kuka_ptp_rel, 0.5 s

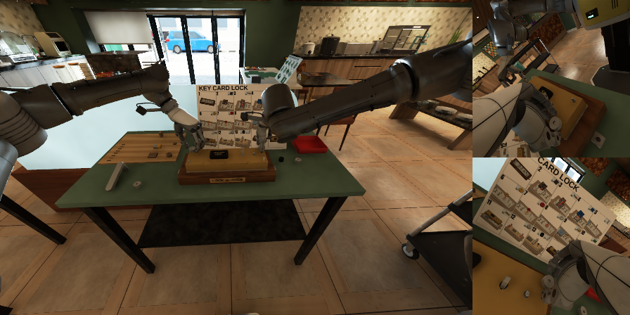R joints 113 58 -111 121 64 -61 104, 657 -132 98, 0 1 -100, 99 -14 0, 33, tips 15 26 134, 26 75 135, 6 75 135, -11 43 71. L joints 91 53 -75 81 134 -77 -68, 662 140 99, 1 -1 -100, 37 93 -1, 32, tips 15 -26 134, 25 -75 136, 7 -75 135, -11 -44 71. Torso joints 533. Base. Camera 142 -5 444, 79 -4 -62, -6 -100 0

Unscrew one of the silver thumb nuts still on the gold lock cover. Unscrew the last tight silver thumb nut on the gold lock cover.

R: PTP_REL {A1 1.48, A2 -7.89, A3 1.39, A4 -4.93, A5 11.83, A6 -15.69, A7 21.94}
R: GRIP(32.7)
L: PTP_REL {A1 1.51, A2 -9.04, A3 0.09, A4 -12.67, A5 0.68, A6 -19.45, A7 -24.52}
L: GRIP(32.4)
